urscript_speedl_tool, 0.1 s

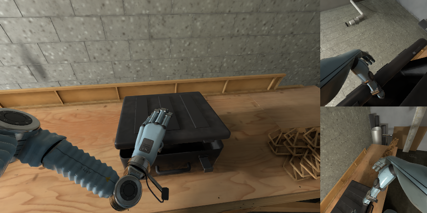R 243 -68 237, -52 68 52, 85 39 34, 108, tips 16 23 126, 25 155 127, 7 155 127, -11 156 122, -28 156 103. L 14 424 340, 22 77 59, -26 64 -73, 108, tips 17 -23 126, 25 -155 127, 7 -155 127, -11 -156 122, -28 -156 103. Camera 723, 0 66 75, 100 0 0

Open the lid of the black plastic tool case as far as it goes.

speedl(in_tool([0.000, 0.000, 0.000, 0.00, 0.00, 0.00]), a=5) # right
rq_move(0) # right
set_thumb([0.000, 0.000, 0.000]) # right
set_index([0.000, 0.000, 0.000]) # right
set_middle([0.000, 0.000, 0.000]) # right
set_ring([0.000, 0.000, 0.000]) # right
set_little([0.000, 0.000, 0.000]) # right
speedl(in_tool([-0.004, -0.038, -0.037, 0.00, 0.01, -0.03]), a=5) # left
rq_move(0) # left
set_thumb([0.000, 0.000, 0.000]) # left
set_index([0.000, 0.000, 0.000]) # left
set_middle([0.000, 0.000, 0.000]) # left
set_ring([0.000, 0.000, 0.000]) # left
set_little([0.000, 0.000, 0.000]) # left
